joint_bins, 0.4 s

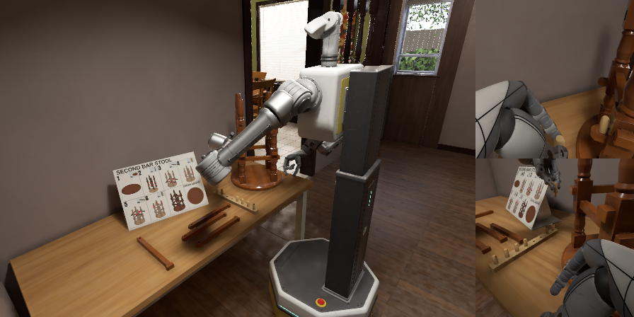R joints -4 56 -72 129 -20 -30 90, 260 -91 730, -18 55 -82, 95 31 0, 13, tips 15 30 134, 16 71 135, 7 47 80, -11 43 71. L joints 26 51 -56 119 30 -40 74, 551 106 821, -10 -56 -82, -98 19 -1, 1, tips 17 -38 133, 17 -62 135, 7 -48 68, -11 -46 60. Torso joints 728. Base. Camera -407 1141 1411, 60 -70 -39, -77 -63 -4

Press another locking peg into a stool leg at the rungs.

152 80 114 113 134 87 129 33 128 128 128 128 128 128 128 128 128 128 128 128 196 126 84 92 230 160 49 1 128 128 128 128 128 128 128 128 128 128 128 128 129 128 128 128
